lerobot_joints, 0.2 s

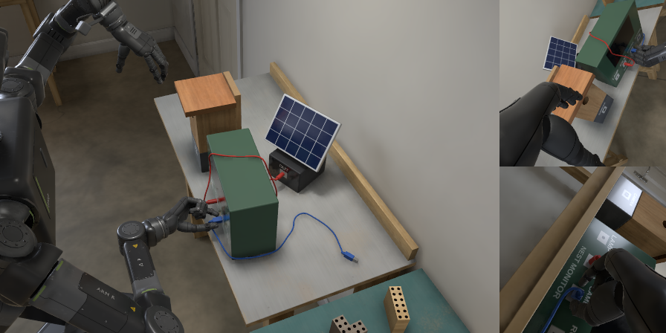R joints 51 27 -101 116 -41 -76 9, 441 -17 46, 94 -31 -14, 30 95 -4, 12, tips 15 28 124, 15 67 125, 6 44 74, -10 40 66, -21 39 60. L joints 82 75 -35 126 101 -98 21, 329 294 330, -6 8 -99, -86 51 9, 96, tips 15 12 123, 21 -106 124, 4 -106 125, -13 -107 122, -28 -104 102. Torso joints 291. Base. Camera 308 -812 1049, 20 68 -71, 96 -28 0
{"right_j1.pos": 51.0, "right_j2.pos": 27.2, "right_j3.pos": -101.0, "right_j4.pos": 115.8, "right_j5.pos": -41.0, "right_j6.pos": -75.7, "right_j7.pos": 9.3, "right_grip.pos": 13, "right_thumb_x.pos": 15.0, "right_thumb_y.pos": 28.1, "right_thumb_z.pos": 124.4, "right_index_x.pos": 15.3, "right_index_y.pos": 67.0, "right_index_z.pos": 125.4, "right_middle_x.pos": 5.8, "right_middle_y.pos": 43.6, "right_middle_z.pos": 74.3, "right_ring_x.pos": -9.8, "right_ring_y.pos": 40.3, "right_ring_z.pos": 65.7, "right_little_x.pos": -21.4, "right_little_y.pos": 39.2, "right_little_z.pos": 59.9, "left_j1.pos": 81.7, "left_j2.pos": 74.9, "left_j3.pos": -35.5, "left_j4.pos": 125.7, "left_j5.pos": 101.2, "left_j6.pos": -98.3, "left_j7.pos": 20.7, "left_grip.pos": 100, "left_thumb_x.pos": 15.0, "left_thumb_y.pos": 12.0, "left_thumb_z.pos": 123.1, "left_index_x.pos": 21.1, "left_index_y.pos": -105.7, "left_index_z.pos": 124.2, "left_middle_x.pos": 4.0, "left_middle_y.pos": -106.3, "left_middle_z.pos": 125.3, "left_ring_x.pos": -12.6, "left_ring_y.pos": -106.9, "left_ring_z.pos": 121.5, "left_little_x.pos": -28.2, "left_little_y.pos": -104.4, "left_little_z.pos": 102.2, "t1.pos": 290.8, "forward.pos": 0.0, "left.pos": 0.0, "turn_left.pos": 0.0}

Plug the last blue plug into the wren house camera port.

{"right_j1.pos": 51.0, "right_j2.pos": 27.2, "right_j3.pos": -100.9, "right_j4.pos": 116.2, "right_j5.pos": -40.8, "right_j6.pos": -76.0, "right_j7.pos": 9.0, "right_grip.pos": 13, "right_thumb_x.pos": 15.0, "right_thumb_y.pos": 27.1, "right_thumb_z.pos": 124.4, "right_index_x.pos": 15.2, "right_index_y.pos": 66.2, "right_index_z.pos": 125.3, "right_middle_x.pos": 5.6, "right_middle_y.pos": 43.8, "right_middle_z.pos": 74.5, "right_ring_x.pos": -9.8, "right_ring_y.pos": 40.4, "right_ring_z.pos": 65.1, "right_little_x.pos": -21.3, "right_little_y.pos": 39.2, "right_little_z.pos": 60.0, "left_j1.pos": 81.7, "left_j2.pos": 74.9, "left_j3.pos": -35.5, "left_j4.pos": 125.7, "left_j5.pos": 101.2, "left_j6.pos": -98.3, "left_j7.pos": 20.7, "left_grip.pos": 100, "left_thumb_x.pos": 15.0, "left_thumb_y.pos": 12.0, "left_thumb_z.pos": 123.1, "left_index_x.pos": 21.1, "left_index_y.pos": -105.7, "left_index_z.pos": 124.2, "left_middle_x.pos": 4.0, "left_middle_y.pos": -106.3, "left_middle_z.pos": 125.3, "left_ring_x.pos": -12.6, "left_ring_y.pos": -106.9, "left_ring_z.pos": 121.5, "left_little_x.pos": -28.2, "left_little_y.pos": -104.4, "left_little_z.pos": 102.2, "t1.pos": 290.7, "forward.pos": -0.1, "left.pos": 0.1, "turn_left.pos": 0.0}
